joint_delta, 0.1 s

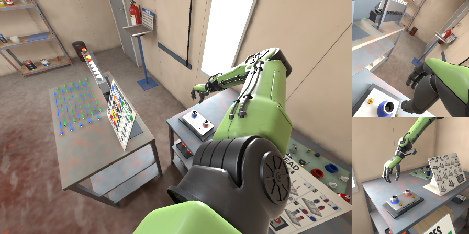R joints -52 95 68 12 107, 387 -655 1029, 4 -1 -100, 96 -27 4, 35, tips 15 22 124, 24 72 125, 6 72 125, -10 40 66. Torso joints 876. Base. Head -52 50. Camera 97 -61 1627, 39 -51 -77, -79 -61 0

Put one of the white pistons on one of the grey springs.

R500497507489497501t500500500i500500500m500500500r500500500 T513 B500500500
